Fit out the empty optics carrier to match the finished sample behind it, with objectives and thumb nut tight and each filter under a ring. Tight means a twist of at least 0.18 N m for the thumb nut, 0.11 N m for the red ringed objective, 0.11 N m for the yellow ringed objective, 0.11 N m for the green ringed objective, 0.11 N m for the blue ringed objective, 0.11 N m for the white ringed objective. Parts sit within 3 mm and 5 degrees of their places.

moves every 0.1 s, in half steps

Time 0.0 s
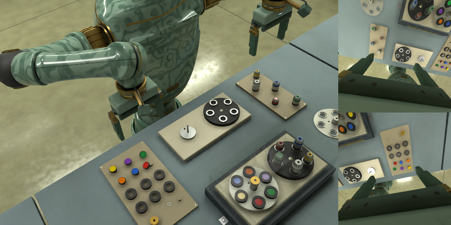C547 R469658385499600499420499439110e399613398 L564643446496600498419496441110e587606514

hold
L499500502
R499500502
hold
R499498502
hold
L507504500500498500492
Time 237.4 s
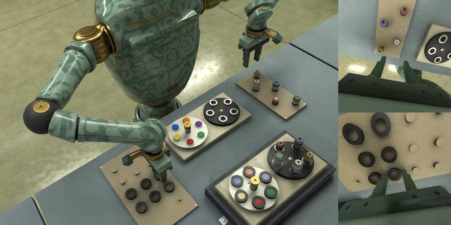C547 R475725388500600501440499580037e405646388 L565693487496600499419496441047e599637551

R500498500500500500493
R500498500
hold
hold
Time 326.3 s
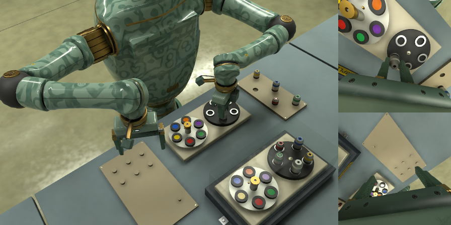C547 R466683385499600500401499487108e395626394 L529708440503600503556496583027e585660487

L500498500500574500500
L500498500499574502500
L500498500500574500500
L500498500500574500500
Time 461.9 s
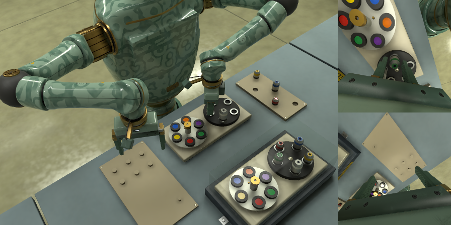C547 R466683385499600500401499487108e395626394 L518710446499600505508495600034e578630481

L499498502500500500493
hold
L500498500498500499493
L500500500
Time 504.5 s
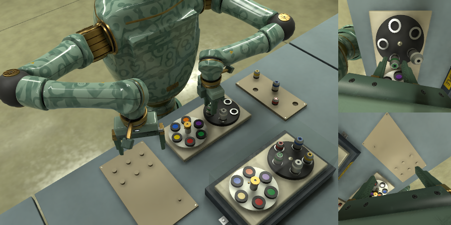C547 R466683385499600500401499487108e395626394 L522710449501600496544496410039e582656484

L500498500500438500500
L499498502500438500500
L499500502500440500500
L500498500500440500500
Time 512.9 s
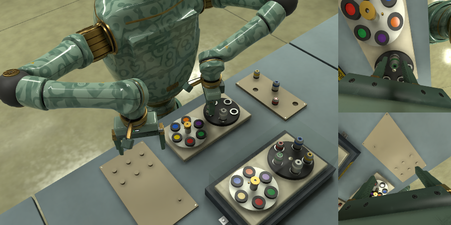C547 R466683385499600500401499487108e395626394 L518710446500600504488496599039e578630481

L501498503
hold
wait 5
L500500500500500500493
hold
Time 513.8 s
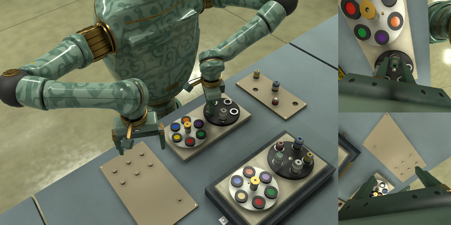C547 R466683385499600500401499487108e395626394 L518710446500600504488496599032e578630481

L500500500500500500493
hold
L499498502500500500493
hold
hold
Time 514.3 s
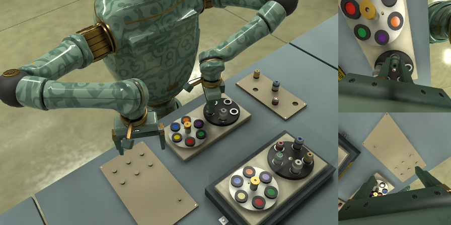C547 R466683385499600500401499487108e395626394 L518710446500600504487496599024e578630481

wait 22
L499498502500502500500
L499498502500510500500
L499498502500518500500
L499498502500520500500
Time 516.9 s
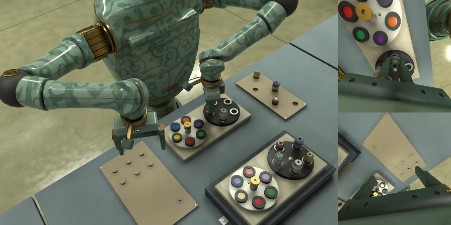C547 R466683385499600500401499487108e395626394 L518710446500600504496496600024e578631481

L500498500500516500500
L500498500500510500500
L499498502500498500500
hold
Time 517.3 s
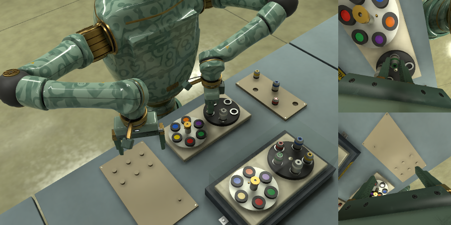C547 R466683385499600500401499487108e395626394 L518710446500600504500496600024e579631481

hold
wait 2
L499498502500498500515
hold
hold
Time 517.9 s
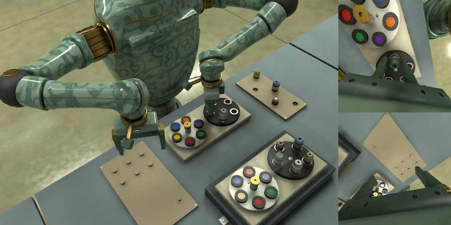C547 R466683385499600500401499487108e395626394 L518709446500600504499496600039e578631481

L500500500
hold
hold
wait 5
L499488502
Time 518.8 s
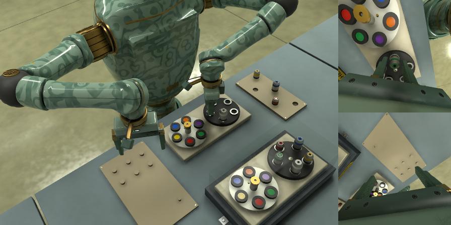C547 R466683385499600500401499487108e395626394 L518710446500600504499496600039e578631481

L501474503
L500458500
L504448500
L529450506
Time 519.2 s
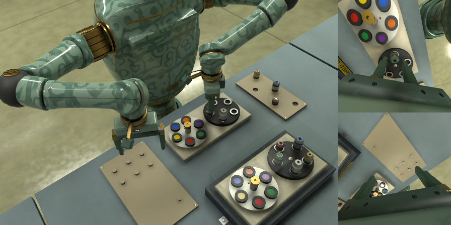C547 R466683385499600500401499487108e395626394 L518701446500600504499496600039e579625483

L555460514500498500500
L572478517500496500500
L580496520
L583506519501496498500
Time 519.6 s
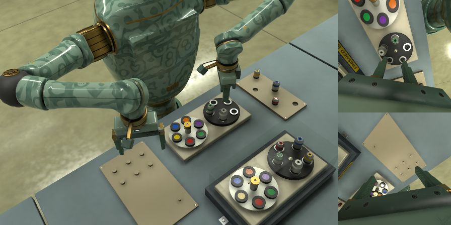C547 R466683385499600500401499487108e395626394 L533696449500600504497496600039e588624496

L586508517501496498500
L588506518501496498500
L588506518500496500500
L587506519498496499500
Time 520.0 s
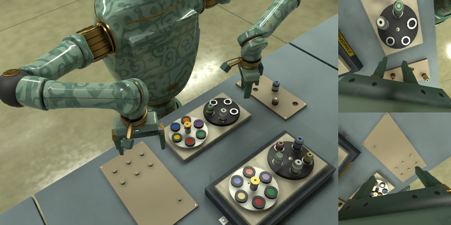C547 R466683385499600500401499487108e395626394 L552698453500600504494496600039e596628511

L587504519499496497500
L587504519501496498500
L584508520501496498500
L579516521
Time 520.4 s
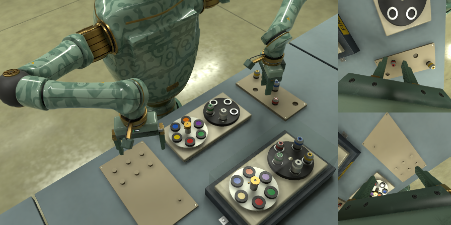C547 R466683385499600500401499487108e395626394 L571699457500600504491496600039e600632524

L568526519499496497500
L545542512
L519554503
L506554499500500500500
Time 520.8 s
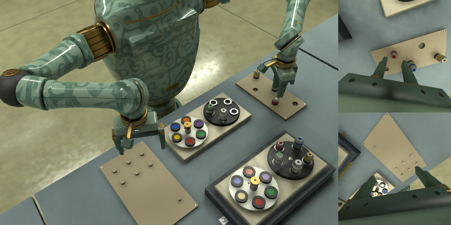C547 R466683385499600500401499487108e395626394 L581708460501600504489496599039e601638528

L498546499
L499536502
L500528500e500508493
L500520500
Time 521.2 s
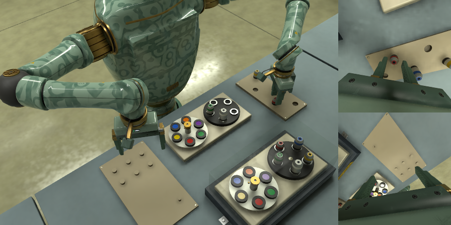C547 R466683385499600500401499487108e395626394 L581717460501600504489496599039e601642527

L500514500
L500510500
L499506502
L497504501
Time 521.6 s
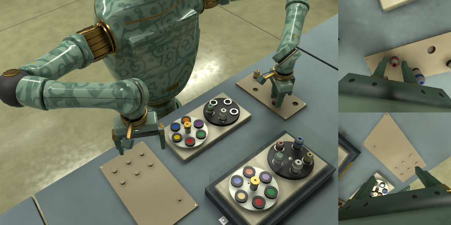C547 R466683385499600500401499487108e395626394 L581719460501600504489496599039e601643526

hold
hold
hold
hold
L500498500500500500493
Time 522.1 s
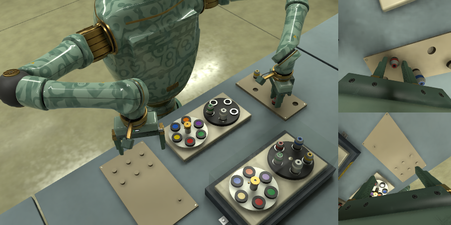C547 R466683385499600500401499487108e395626394 L581720460501600504489496599037e601643526

hold
L500500500500500500493
hold
L500500500500500500493
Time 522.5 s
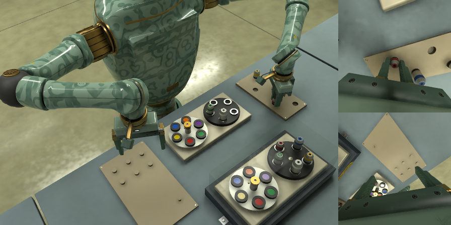C547 R466683385499600500401499487108e395626394 L581720459501600504489496599023e601643526

hold
L499498502
hold
L500498500500500500493
L500498500500500500504
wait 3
L500488500
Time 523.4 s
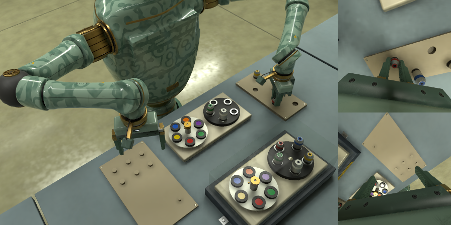C547 R466683385499600500401499487108e395626394 L581720459501600504489496599023e601643526

L500476500
L499460502
L496446502
L487436501
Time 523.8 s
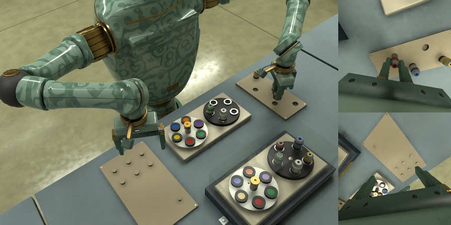C547 R466683385499600500401499487108e395626394 L581710459501600504489496599023e601639528

L471434501
L449454498
L428478497
L419488501
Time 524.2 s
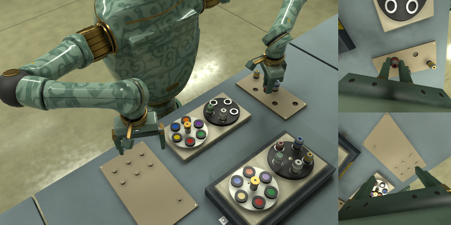C547 R466683385499600500401499487108e395626394 L569702459501600504489496599023e600633525

L415490503e490476463
L416488502
L418488503
L421488502
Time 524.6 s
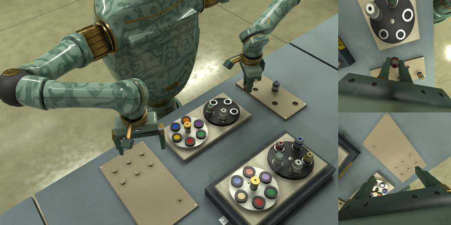C547 R466683385499600500401499487108e395625394 L551699460501600504489496599023e597628516

L420486499
L418486498499500502500
L417486497
L417490497
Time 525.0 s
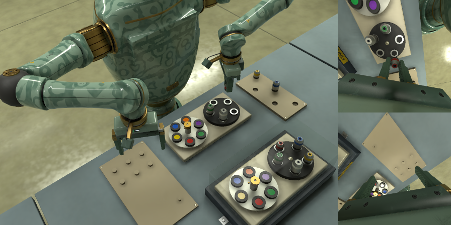C547 R466683385499600500401499487108e395625394 L533697459501600504489496599023e591623503

L421496498
L443516500
L468536501
L489544502
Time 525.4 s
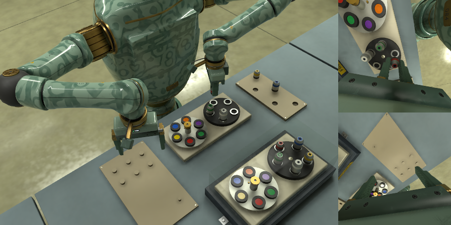C547 R466683385499600500401499487108e395625394 L522702459501600504489496599023e585623492

L498540503
L501532503
L502526501
L500520500
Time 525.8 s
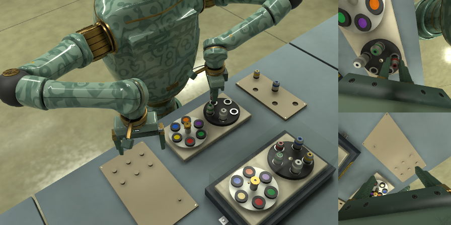C547 R466683385499600500401499487108e395625394 L522709459501600504489496599023e585629490

L500514500
L499510502
L499506502
hold
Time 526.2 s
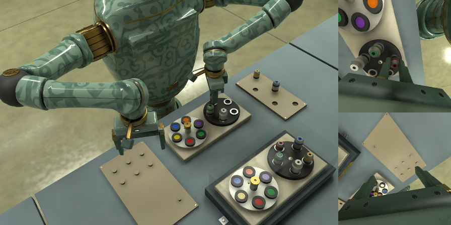C547 R466683385499600500401499487108e395625394 L522711459501600504489496599023e585631489

L500500500
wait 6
L498500499
hold
L499500502
hold
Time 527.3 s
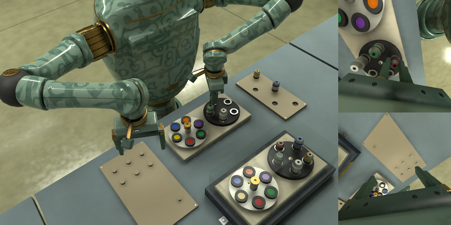C547 R466683385499600500401499487108e395625394 L522711459501600504489496599023e585632489

L499502502
L500502500
hold
L499500502
L499500502
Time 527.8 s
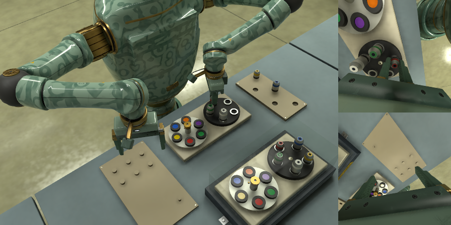C547 R466683385499600500401499487108e395625394 L522712459501600504489496599023e585632488

L500500500
L500502500
hold
hold
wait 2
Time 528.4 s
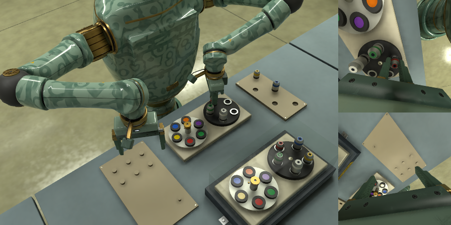C547 R466683385499600500401499487108e395625394 L522712459501600504489496599023e585632488

L500500500
hold
hold
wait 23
L500498500500506500500
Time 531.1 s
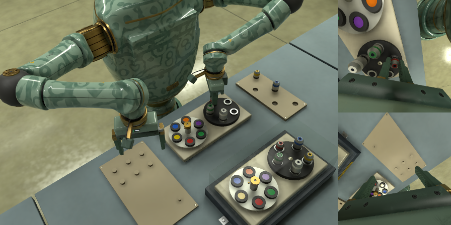C547 R466683385499600500401499487108e395625394 L522712459501600504489496599023e585632488

L500498500500518500500
L500498500498526499500
L500498500498530499500
L500498500500530500500
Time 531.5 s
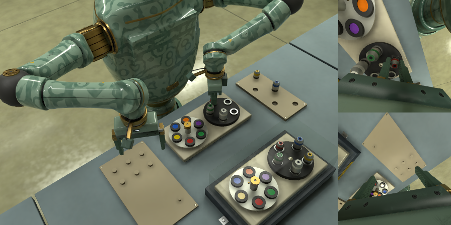C547 R466683385499600500401499487108e395625394 L522712459501600504507496600023e585634489

L500498500500530500500
L500498500500530500500
L500498500500532500500
L500498500500530500500
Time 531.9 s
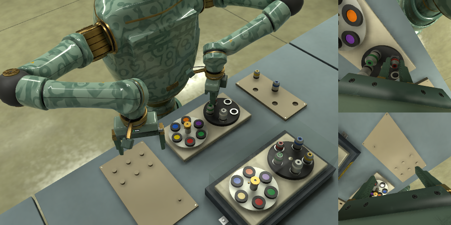C547 R466683385499600500401499487108e395625394 L522712460502600503530496595023e586635489

L500498500500530500500
L500498500500530500500
L500498500500530500500
L500498500500530500500
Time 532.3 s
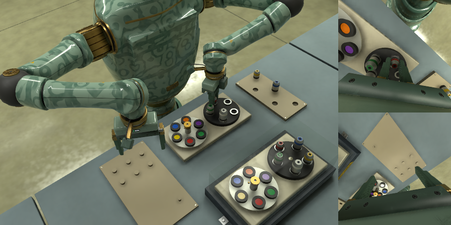C547 R466683385499600500401499487108e395625394 L522712460503600503551496586023e586637489

L500498500500530500500
L500500500500532500500
L500500500500532500500
L500500500500530500500
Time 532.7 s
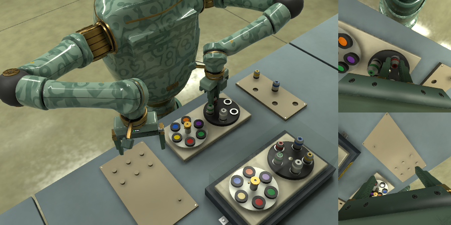C547 R466683385499600500401499487108e395625394 L522712461503600502570496572023e587638490

L498498499500530500500
L498498499500524500500
L498498499500512500500
hold
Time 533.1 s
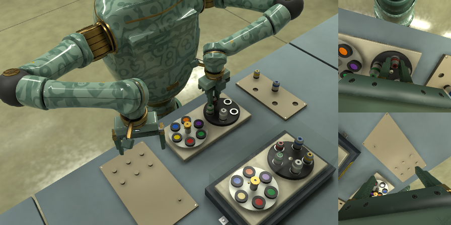C547 R466683385499600500401499487108e395625394 L523712461504600501581496559023e587639490

hold
L498498499500512500500
L498498499500540500500
L498498499500560500500
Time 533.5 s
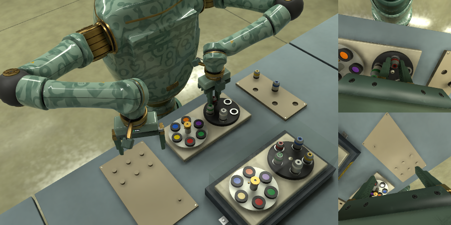C547 R466683385499600500401499487108e395625394 L523712462504600501588496547023e587640490

L498498499500566500500
L498498499500566500500
L498498499498566499500
L498498499498568499500
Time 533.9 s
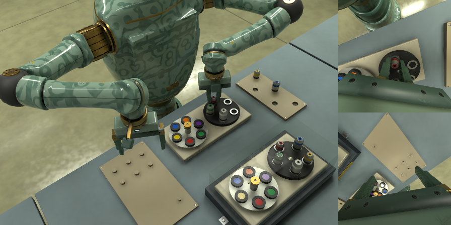C547 R466683385499600500401499487108e395625394 L524712462504600499600496499023e588643491

L498498499500568500500
L498498499500568500500
L498498499500568500500
L498498499500568500500
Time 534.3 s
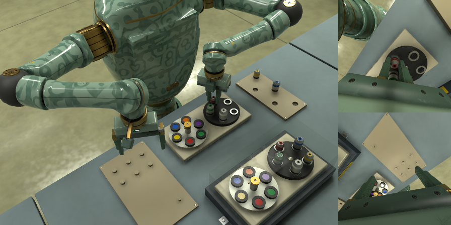C547 R466683385499600500401499487108e395625394 L525712462503600497587496450023e588647491

L498498499500568500500
L498498499500568500500
L498498499500568500500
L498498499500568500500
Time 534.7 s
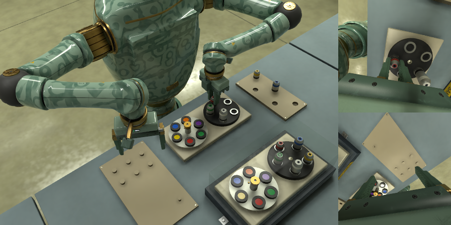C547 R466683385499600500401499487108e395625394 L526712462501600496551496414023e588650492

L498498499500554500500
L498498499500528500500
hold
hold
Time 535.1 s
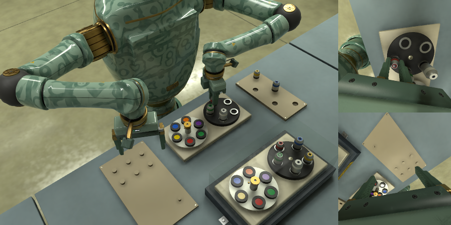C547 R466683385499600500401499487108e395625394 L527712461500600496528496404023e588652492

L500500500500500500514
L500500500500500500513
hold
hold
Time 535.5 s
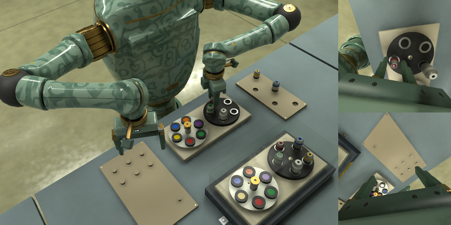C547 R466683385499600500401499487108e395625394 L527713461500600496528496404036e588652492

hold
L499498502
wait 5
L499500502500488500500
L499500502500464500500
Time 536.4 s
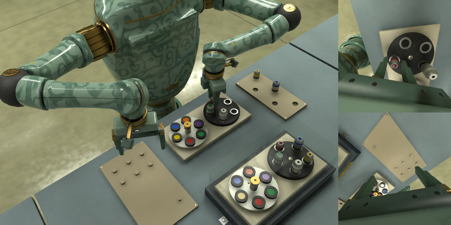C547 R466683385499600500401499487108e395625394 L527712461501600496531496405036e588652492

L500500500500446500500
L500498500500440500500
L499498502500438500500
L499498502500438500500
